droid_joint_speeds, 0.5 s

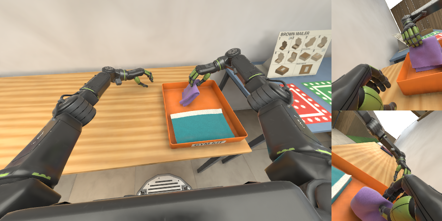R joints 76 30 -63 32 127 -94 -87, 585 -215 120, -7 39 -92, 1 92 39, 8, tips 19 40 123, 21 63 126, 4 62 125, -13 57 121, -28 58 109. L joints 73 12 -67 22 139 -64 -78, 670 49 85, 4 -58 -81, -40 74 -55, 31, tips 15 -24 124, 21 -70 125, 4 -70 125, -13 -70 122, -28 -73 109. Torso joints 366. Base. Head -5 52. Camera 100 -8 527, 61 -5 -79, -9 -100 0

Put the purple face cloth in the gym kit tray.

[0.00, 0.06, 0.00, 0.02, -0.05, -0.03, -0.02, 1.00, 0.000, 0.000, 0.000, 0.000, 0.000, 0.000, 0.000, 0.000, 0.000, 0.000, 0.000, 0.000, 0.000, 0.000, 0.000, 0.00, 0.00, 0.00, 0.00, 0.00, 0.00, 0.00, 0.68, 0.000, 0.000, 0.000, 0.000, 0.000, 0.000, 0.000, 0.000, 0.000, 0.000, 0.000, 0.000, 0.000, 0.000, 0.000, 0.000, 0.000, 0.000, 0.000, 0.00, 0.00]
